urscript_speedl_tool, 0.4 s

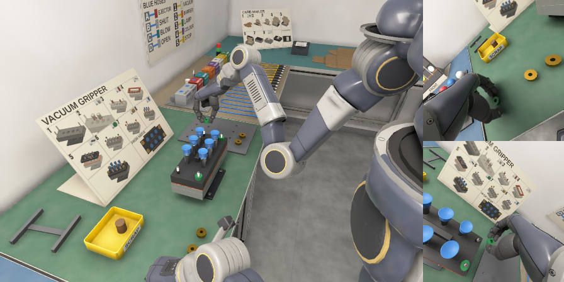R -15 446 768, 0 100 0, -94 0 33, 12, tips 15 33 125, 24 59 126, 7 60 125, -10 42 58, -21 42 52. L -82 596 286, 0 100 0, 92 0 -39, 34, tips 15 -22 125, 24 -71 125, 6 -72 126, -10 -40 66, -21 -39 60. Base. Camera 1411, 0 57 82, 100 0 0

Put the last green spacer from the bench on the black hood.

speedl(in_tool([0.049, 0.002, 0.020, 0.00, 0.00, 0.00]), a=5) # right
rq_move(255) # right
set_thumb([0.000, 0.000, 0.000]) # right
set_index([0.000, 0.000, 0.000]) # right
set_middle([0.000, 0.000, 0.000]) # right
set_ring([0.000, 0.000, 0.000]) # right
set_little([0.000, 0.000, 0.000]) # right
speedl(in_tool([0.001, 0.000, 0.001, 0.00, 0.00, 0.00]), a=5) # left
rq_move(165) # left
set_thumb([0.000, 0.000, 0.000]) # left
set_index([0.000, 0.000, 0.000]) # left
set_middle([0.000, 0.000, 0.000]) # left
set_ring([0.000, 0.000, 0.000]) # left
set_little([0.000, 0.000, 0.000]) # left
set_base([0.000, 0.000, 0.000])
